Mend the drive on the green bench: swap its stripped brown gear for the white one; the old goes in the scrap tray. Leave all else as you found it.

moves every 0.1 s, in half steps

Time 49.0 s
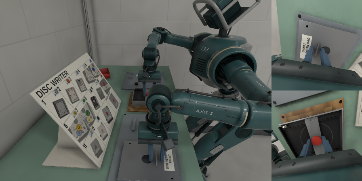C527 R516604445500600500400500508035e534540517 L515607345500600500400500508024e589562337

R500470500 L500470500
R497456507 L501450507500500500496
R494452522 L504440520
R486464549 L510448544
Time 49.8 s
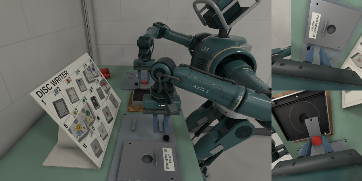C527 R511595463500600500400500508035e536535536 L520594362500600500400500508020e588558337

R468506606 L526496609
R466506606 L526496609e472460507
R467506604 L527496608
R467506604 L528498610
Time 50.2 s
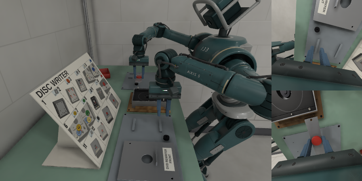C527 R503597488500600500400500508035e539537554 L526593388500600500400500508020e582549339

R468506602 L526496609
R467506604 L525496611
R469506605e530506558 L524496609502500501500e439428544
R468506606 L526496609e433430557
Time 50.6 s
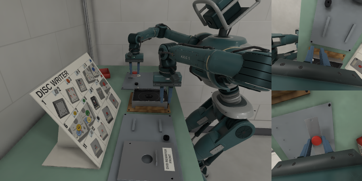C527 R498598508500600500400500508035e545539568 L531592408500600499400500508020e571533347

R467504604 L526496609e433430568
R469514594 L524496609e435430578
R475524581 L523496606e439438584
R484538552 L519498586
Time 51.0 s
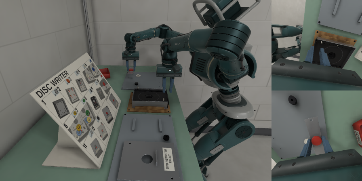C527 R491601531501600499400501508035e550542576 L538592433500600499400500508020e557519363

R492548523 L515498562
R497546505 L508498539
R500534500 L502500519
R501520498
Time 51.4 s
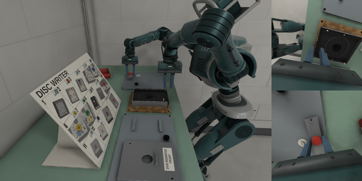C527 R490610534500600500400500508035e550546577 L540591442500600500400500508020e553514371

L500500500
hold
hold
L500520500
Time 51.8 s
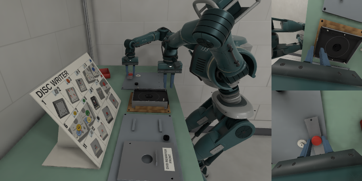C527 R490611534500600500400500508035e550547577 L540591442500600500400500508020e553514371

L500540500
L502548501
L499544502
L500536500
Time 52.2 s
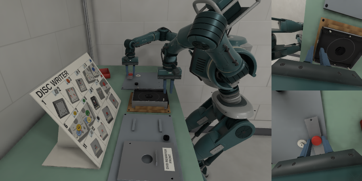C527 R490611534500600500400500508035e550547577 L540600443500600500400500508020e549516373

L500528500
L500514500
L500504500
hold
